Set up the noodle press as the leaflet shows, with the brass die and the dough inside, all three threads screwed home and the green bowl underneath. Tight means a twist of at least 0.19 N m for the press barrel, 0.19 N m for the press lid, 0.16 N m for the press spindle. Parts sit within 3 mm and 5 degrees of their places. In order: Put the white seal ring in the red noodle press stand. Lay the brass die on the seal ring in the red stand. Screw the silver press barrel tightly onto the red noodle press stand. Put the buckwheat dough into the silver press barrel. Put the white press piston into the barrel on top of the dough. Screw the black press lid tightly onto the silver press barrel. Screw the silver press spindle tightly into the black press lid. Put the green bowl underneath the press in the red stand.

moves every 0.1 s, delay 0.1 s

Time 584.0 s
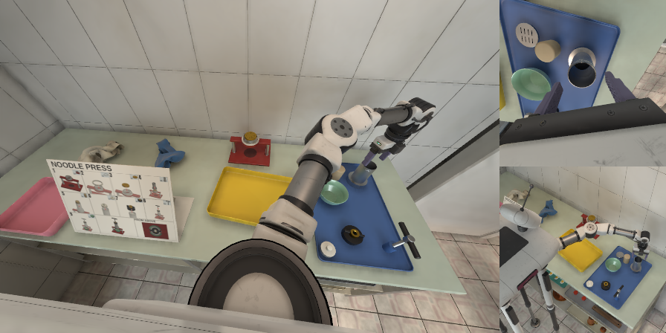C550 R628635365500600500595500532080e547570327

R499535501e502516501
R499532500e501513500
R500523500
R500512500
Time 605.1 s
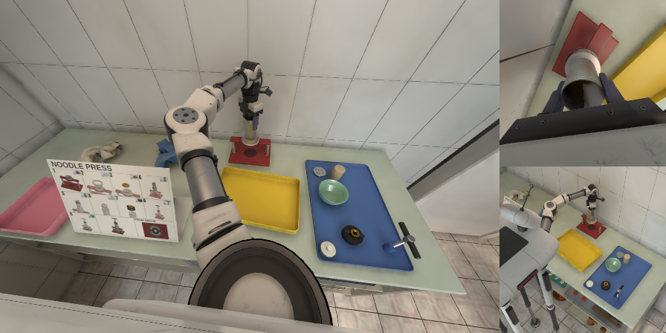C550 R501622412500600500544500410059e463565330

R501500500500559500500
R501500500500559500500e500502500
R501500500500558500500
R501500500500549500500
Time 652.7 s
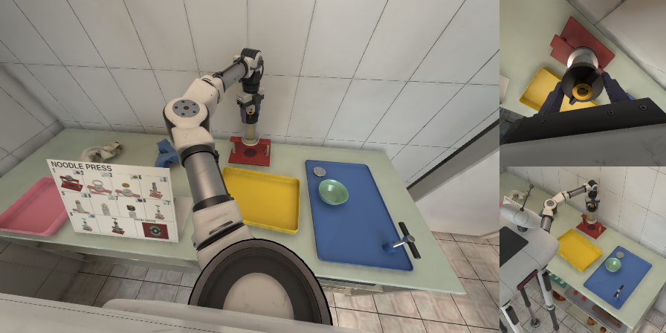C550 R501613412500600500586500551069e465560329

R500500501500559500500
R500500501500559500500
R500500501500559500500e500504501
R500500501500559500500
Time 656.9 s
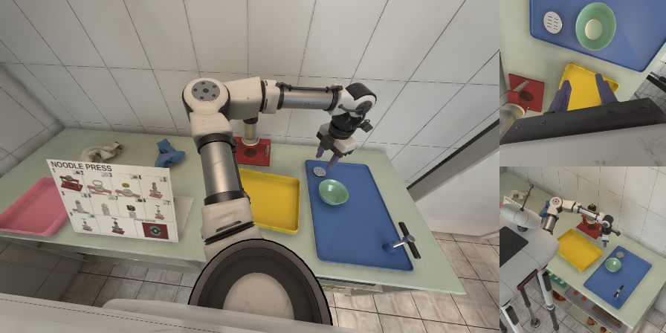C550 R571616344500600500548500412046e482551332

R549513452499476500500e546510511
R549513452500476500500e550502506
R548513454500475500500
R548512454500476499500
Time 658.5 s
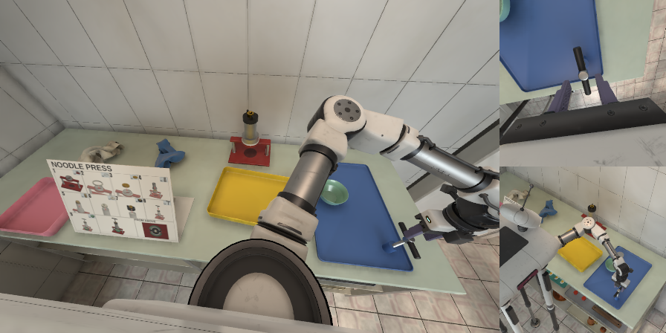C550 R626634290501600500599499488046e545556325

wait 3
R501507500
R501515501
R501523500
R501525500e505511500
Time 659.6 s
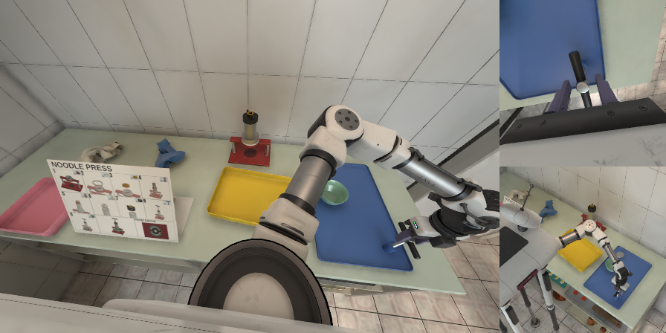C550 R627646290500600500599500488046e547563325

hold
R500500499500500500493
hold
R500500500
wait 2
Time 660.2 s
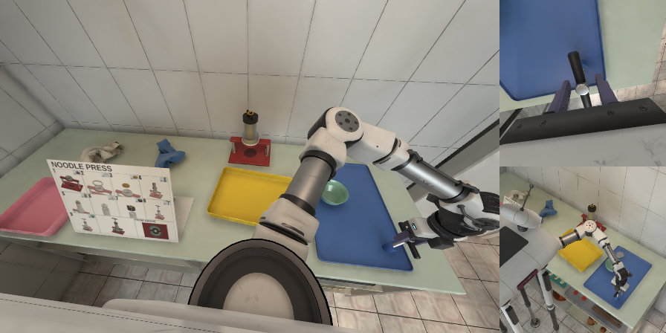C550 R627646290501600500599500488040e547563325

R500500500500500500493
hold
R500500500500500500493
hold
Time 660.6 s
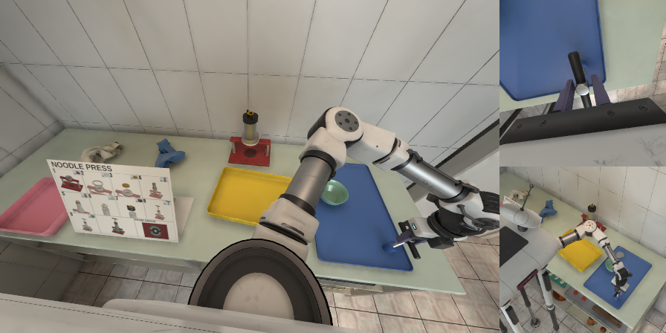C550 R627646290501600500599500488026e547563325

R500500500500500500493
hold
R500500500500500500493
hold
R500500500500500500493
R500499500
R500492500
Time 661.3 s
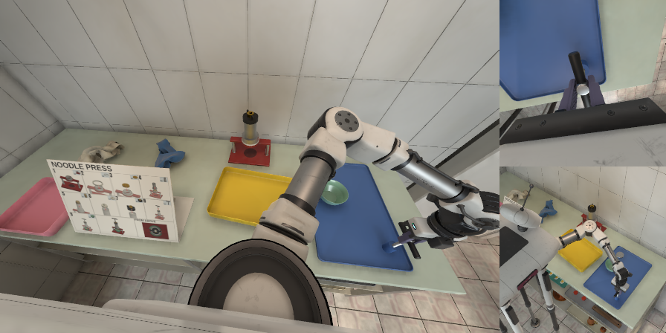C550 R627646290501600500599499488021e547563325

R500483500
R500473500e497485498
R500468500e495482498
R500469500e496485498
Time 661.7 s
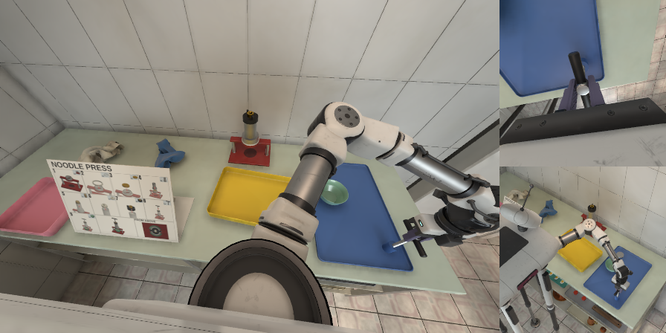C550 R627637290501600500599499488021e545558325

R499476500e498489498
R500487500e499492498
R500495500e500497499
hold
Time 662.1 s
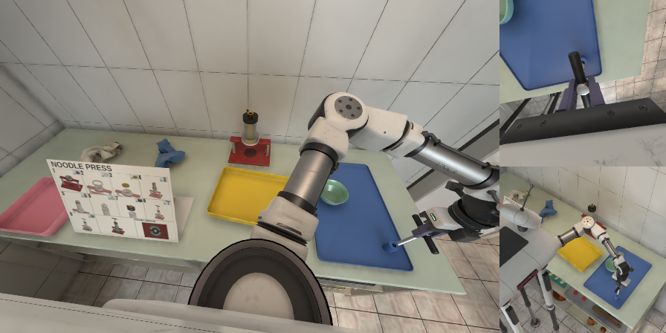C550 R627631290500600500599500488021e544554324

hold
R493496507500497500500
R484492515500494500500
R473487527499490500500
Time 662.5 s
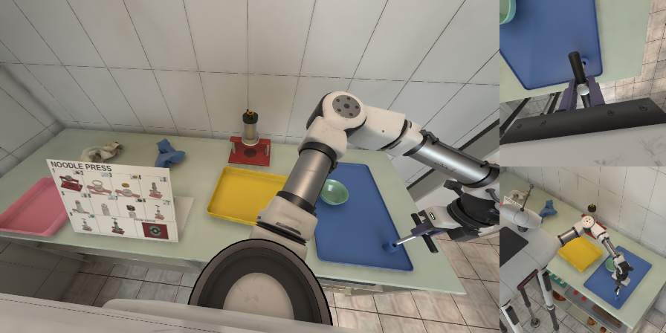C550 R624629293500600501600500492021e541554326

R464483534499487500500e457495517
R458480542500485501500e448497518
R454479545500484501500e445494514
R453479546500483500500e443496511
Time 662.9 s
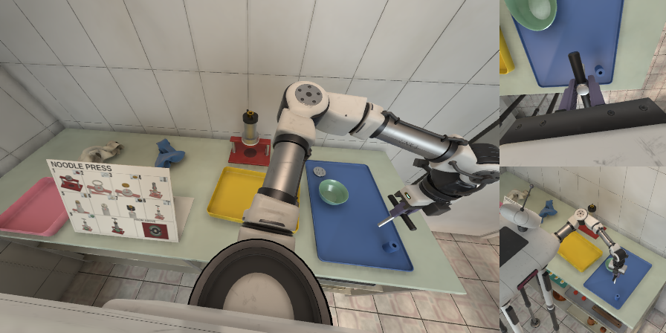C550 R608622309500600500599500512021e521551332

R452479545500483500500e443503510
R453479545500483501500
R453479546500483501500
R453479546500483500500
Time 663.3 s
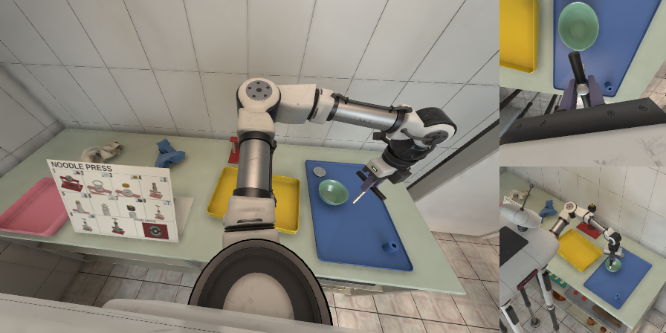C550 R589614327500600500594500535021e499551335

R453479546500483500500e453491492
R454479546500483500500e457490489
R454478545500483501500e462498491
R453478545500483501500e464509494
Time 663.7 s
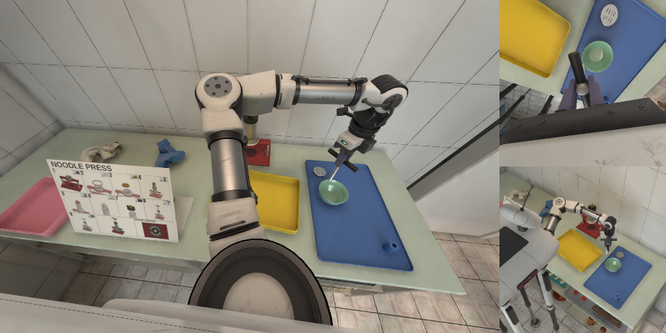C550 R570605345501600500583500556021e481549331

R452480546500483501500e468507493
R452481546500483500500e472499490
R453479545501483500500e476493488
R453477544501483500500e480493489
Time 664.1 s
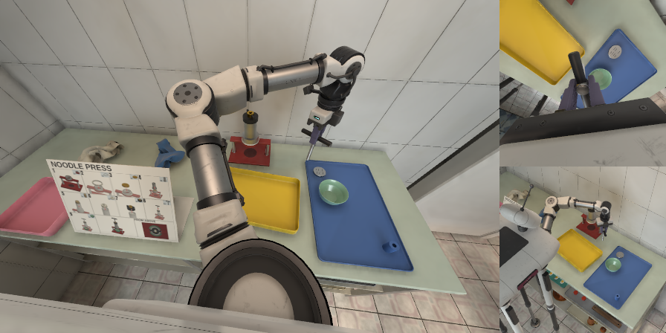C550 R551597364501600500567500574021e469550328

R452477544500483501500e485494491
R452478545500484501500e490493493
R453478546500484501500e496493495
R453478547501483500500e500493497
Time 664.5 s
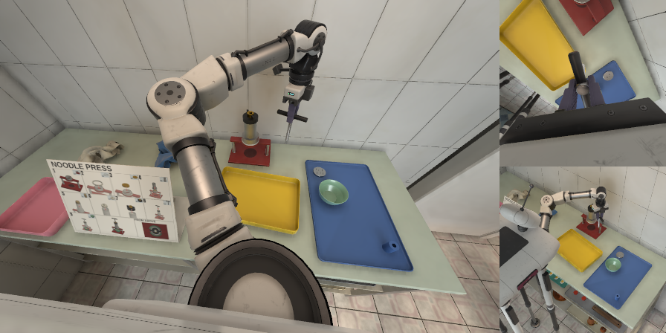C550 R532588382500600499549500587021e464547325

R454479546501483500500e506493500
R454479546501483501500
R455479545500483501500
R457481544501484500500
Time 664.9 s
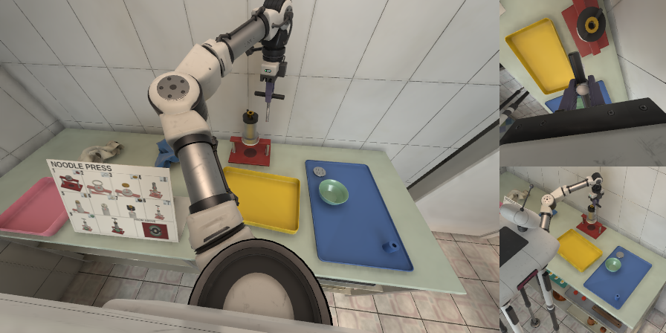C550 R513579400500600499526501597021e469545326

R461485540501486500500
R472499528501490501500
R486512515500494501500
R495514506
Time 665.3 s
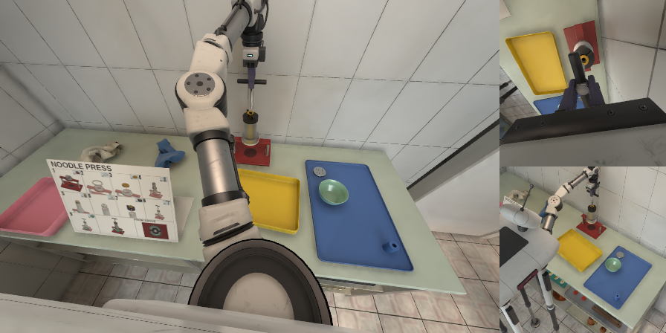C550 R501578412500600500511500599021e477547330

hold
hold
hold
hold
hold
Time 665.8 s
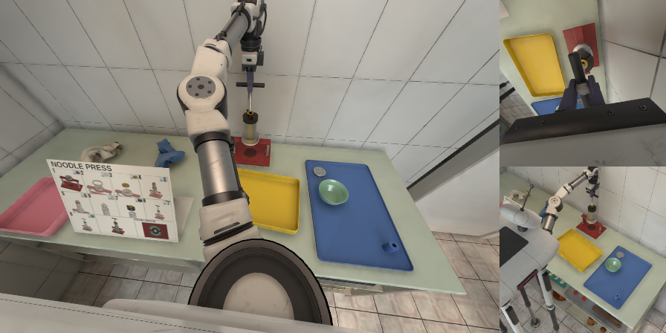C550 R500580413500600500511500599021e477548330

hold
R501502500
R501505500
R500507500
R500507499e494500498
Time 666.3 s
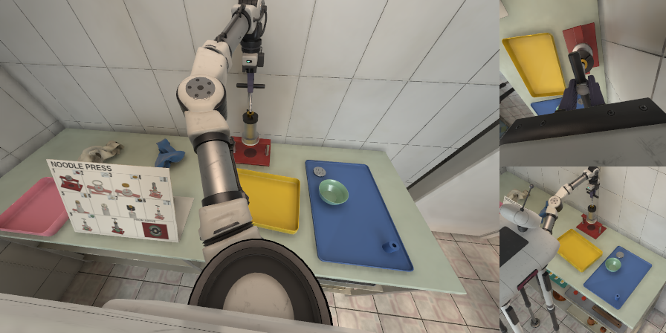C550 R501581413500600500511500599021e476549330

R500506499e495499497
R500504499
R500503500
R500502501
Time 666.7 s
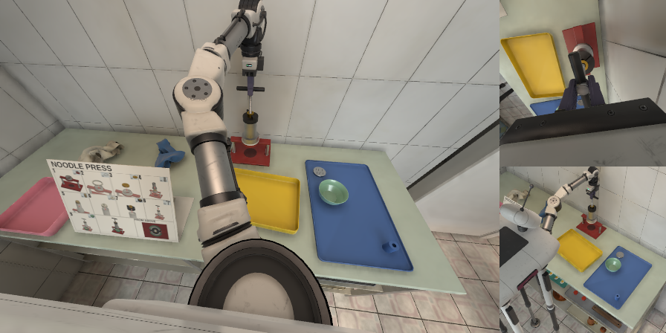C550 R501583412500600500511500599021e474549330

R500502501500500500500
hold
hold
R500503501500524500500
R500503502500548500500
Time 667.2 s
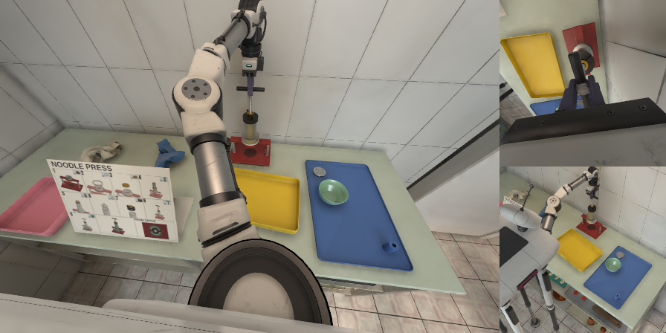C550 R501583412500600500512500599021e474549330

R500503502500561500500e500503500
R500503502500562500500
R500503502500562500500
R500503502500559500500
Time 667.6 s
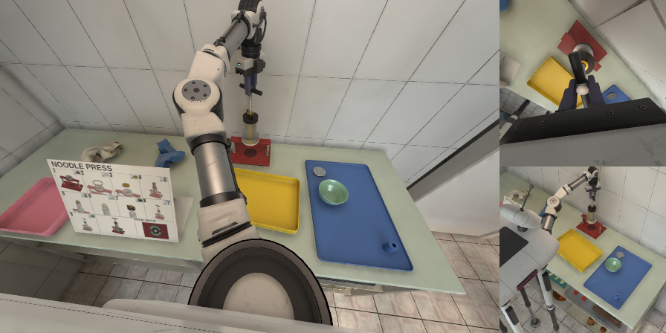C550 R501584413500600500581500558021e474550330

R500502502500545500500e500502500
R500503502500528500540
R500503502500513500540
R500503502500504500540
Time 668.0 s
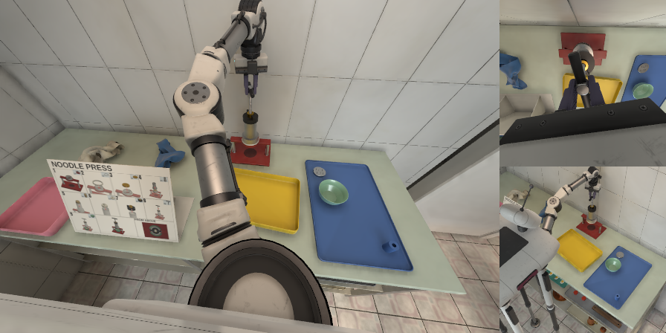C550 R501584413500600500600500508021e474551330

R500503502500501500540
R500502502500500500540
R500500500500500500540
R500499499500500500540
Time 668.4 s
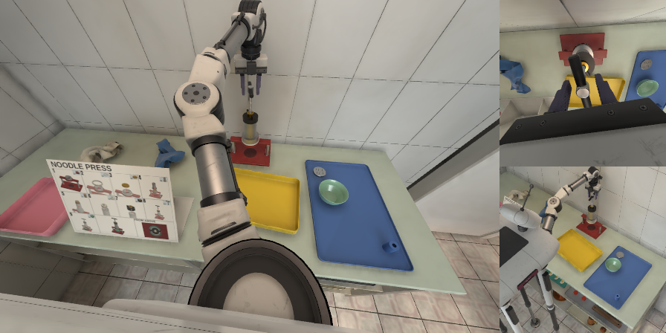C550 R501584413500600500600500506060e474551330

R500500500500500500540
R500500501500500500529
hold
hold
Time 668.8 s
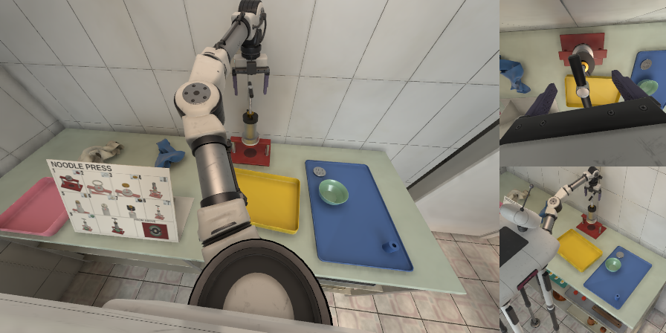C550 R501584413500600500600500506110e474551330

hold
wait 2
R491500485500496500500
R481499471500492500500e454495478
R470499466500488500500
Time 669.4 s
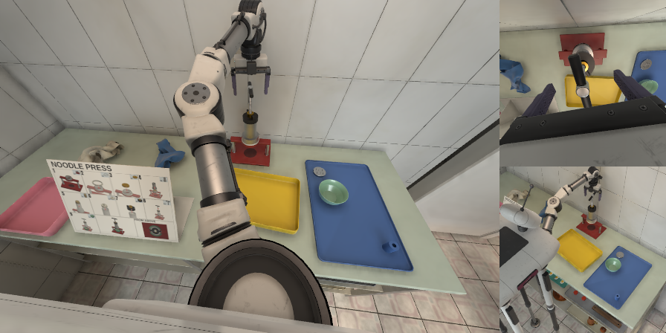C550 R499584409500600500600500509110e465550326

R466499472500486500500
R466501483500485499500
R467502493500486499500
R471501506499486500500
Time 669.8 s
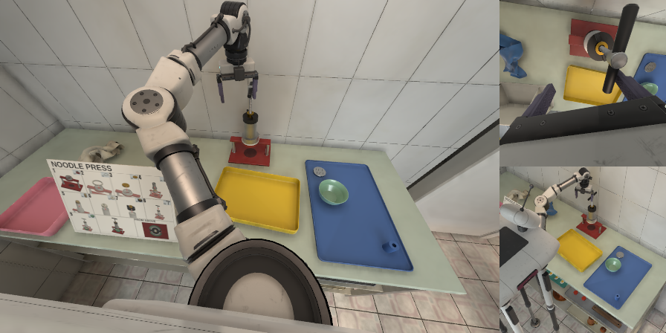C550 R486584400500600501596500528110e452550319

R478501516499485500500e510498506
R493501525500485500500
R504501527500485500500
R519501523500486500500
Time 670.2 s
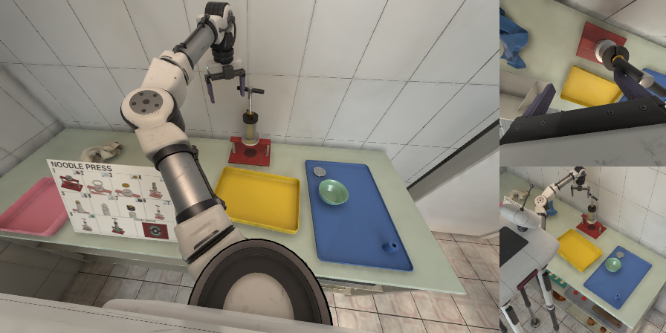C550 R479585407501600500589499547110e459550324

R528501516500485501500
R536501504501485501500
R538501492501486501500
R534501479501486500500e486494491
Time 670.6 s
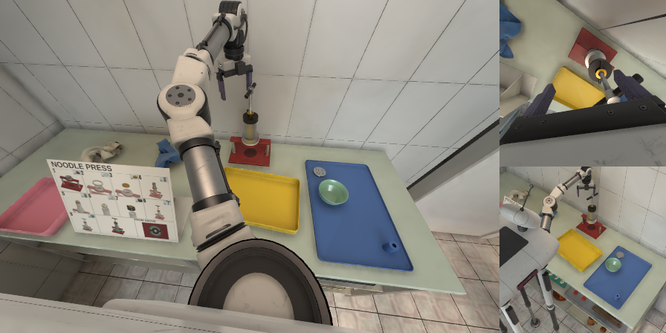C550 R491585411500600500577500564110e467551327

R527501469500486499500e478492487
R515501462500486499500e470492482
R503500462500486499500
R489500467499485500500
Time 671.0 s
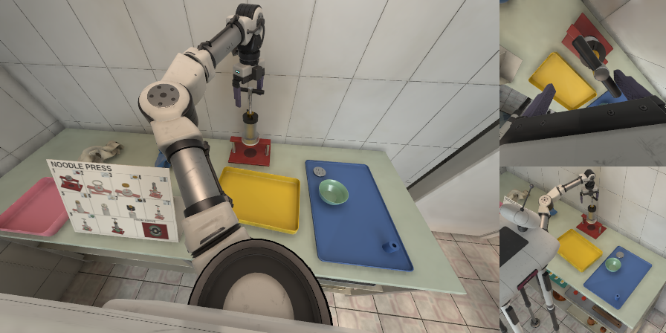C550 R500586399500600501563499578110e456548320

R480500475499485500500
R474500488499486499500
R473501501500486499500
R478501515500486500500e503499502
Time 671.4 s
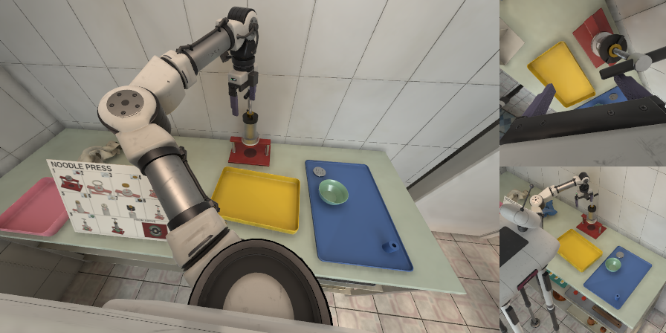C550 R492586391500600500546500589110e447548315

R487502525500485500500e515499512
R501501530500485500500e525500519
R513502531500485500500e532502523
R526501526500486500500
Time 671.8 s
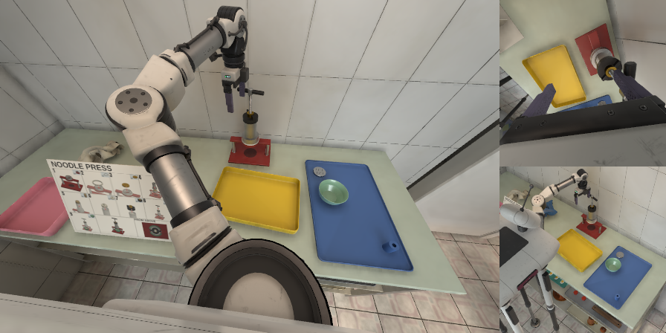C550 R489586401500600500527500596110e456548321

R536501518500486500500
R541501504501486501500
R541501492501486501500
R534500479500486500500e498492496
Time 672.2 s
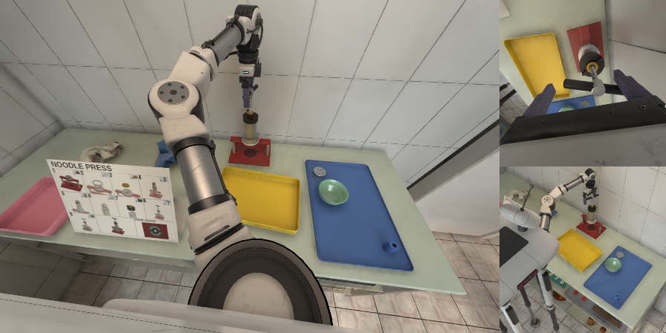C550 R502587406499600500507500600110e466548326

R525500472500486499500
R511500468500486499500
R499500468500486500500
R486501475500485500500
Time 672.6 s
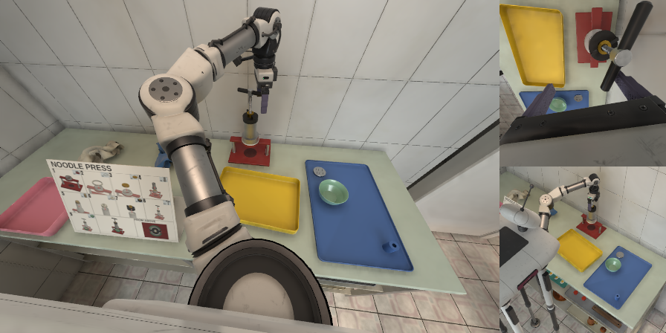C550 R511587395500600500487500599110e459545321

R478501485500485500500
R474501499499486499500e487497490
R475501512499486499500
R482501524500485500500
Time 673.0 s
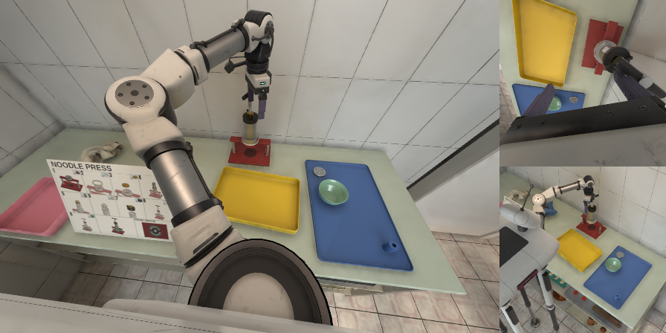C550 R502587390500600500467500595110e453544317

R491502532500485501500
R505501537500485501500
R518502536500486500500
R530502529501486500500
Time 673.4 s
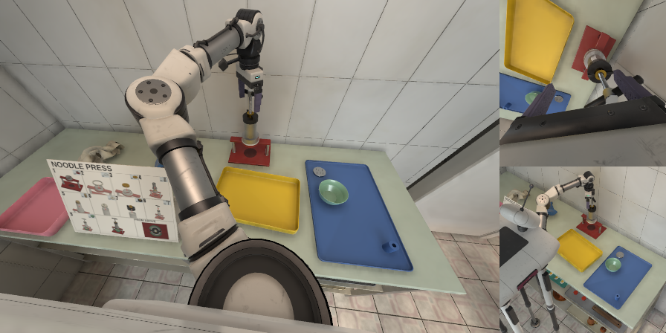C550 R501588403500600499448500586110e465547325

R535502519501486500500e538502517
R533500509501489500500e528498510
R521500503500493500500
R496500503500496500500
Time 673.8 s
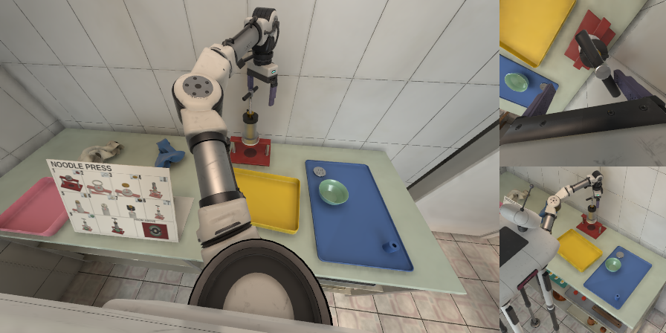C550 R513588410500600500434500575110e476547330

R475501505
R474500505
hold
hold
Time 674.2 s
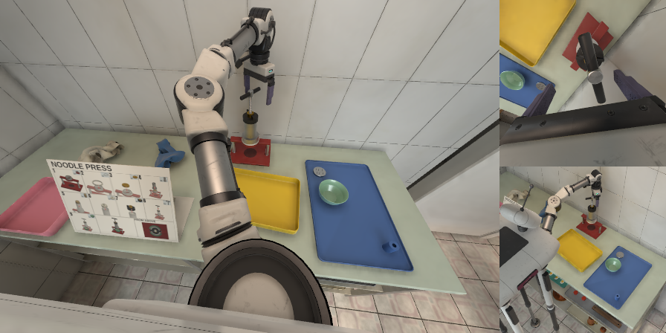C550 R507588411500600500432500574110e474548329

hold
hold
R489500502500500500493
R480500503
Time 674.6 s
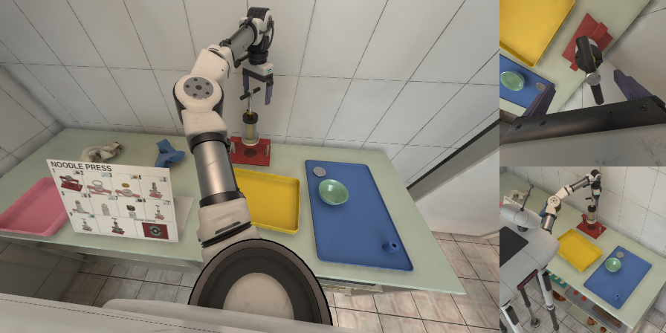C550 R507588411500600500432500574110e474548329

R481500503
hold
hold
R501500500500500500493
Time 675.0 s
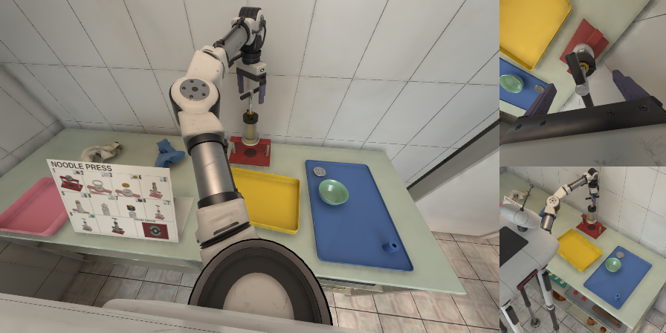C550 R501588412500600500432500574103e473549329

hold
R500500500500500500493
hold
R500500500501500500493
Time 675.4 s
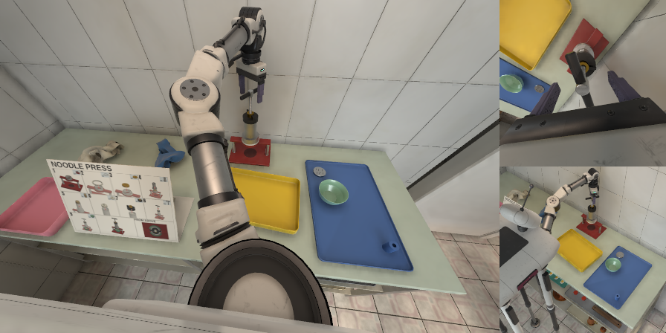C550 R501588412500600500432500574089e473549329

hold
R500500500500500500493
R500500500
R500500500500500500493
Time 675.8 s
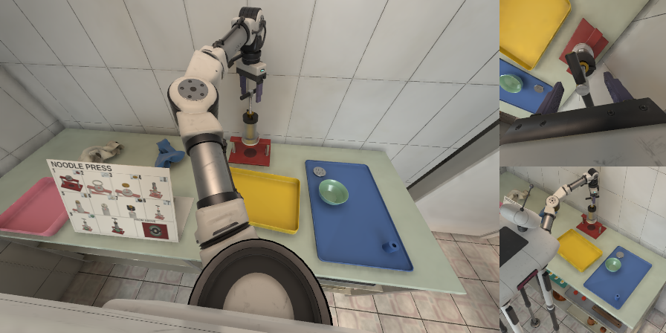C550 R501588412500600500432500574075e472549329

hold
R500500500500500500493
R500500500
R500500500500500500493
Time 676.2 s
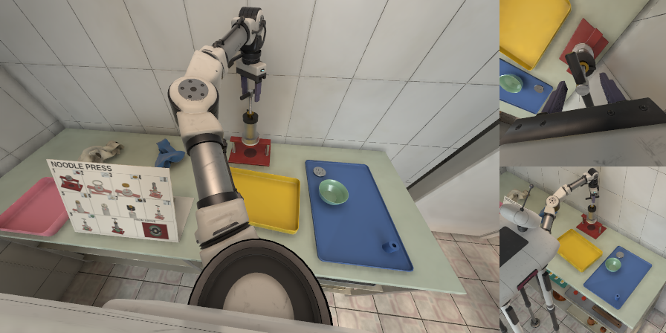C550 R501588412500600500432500574061e472549329

hold
R500500500500500500493
hold
R500500500500500500493
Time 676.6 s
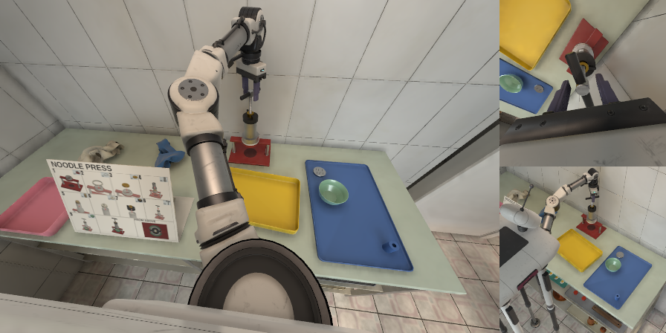C550 R501588412500600500432500574047e472549329

R500500500
R500500500500500500493
hold
R500500500500500500493
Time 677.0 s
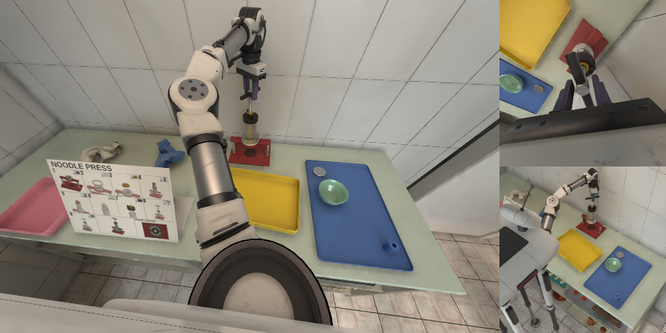C550 R501588412500600500432500574033e472549329

hold
R500500500500500500493
hold
R500500500500500500493
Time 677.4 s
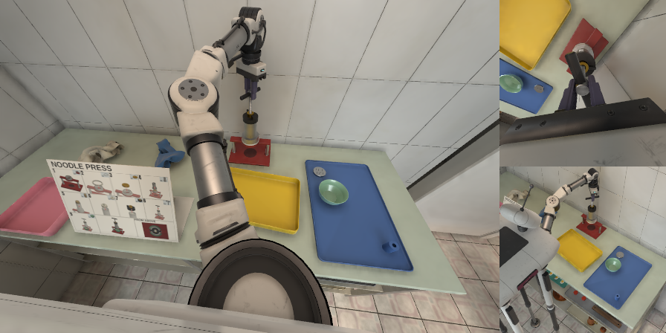C550 R501588412500600500432500574022e472549329

hold
R500500500500500500493
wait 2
R500500500500520500500e501498500
R500500500500539500500
R500500500500550500500
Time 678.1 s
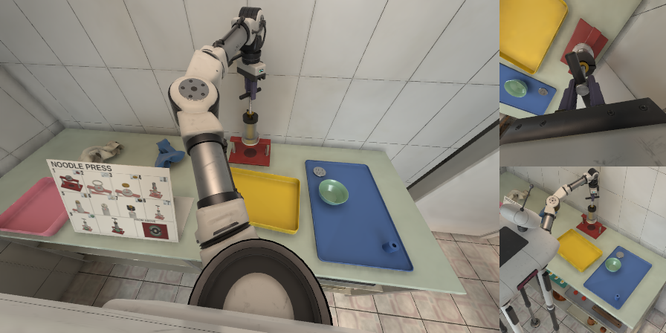C550 R501588412500600500453500588021e472548329

R500500500500550500500
R500500500500550500500e500501501
R500500501500549500500
R500500501500542500500
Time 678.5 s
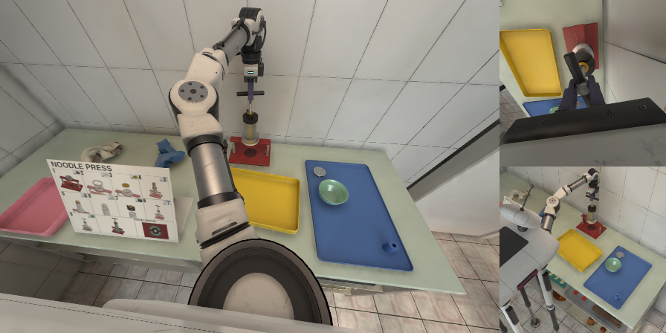C550 R501589412500600500520500598022e472550329

R499500501500533500500
R499500501500520500500
hold
R500500501
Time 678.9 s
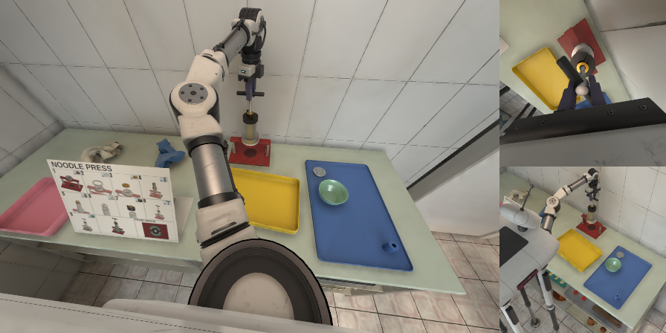C550 R501589412500600500545500589024e472551330

hold
hold
R500500501501504500523
hold
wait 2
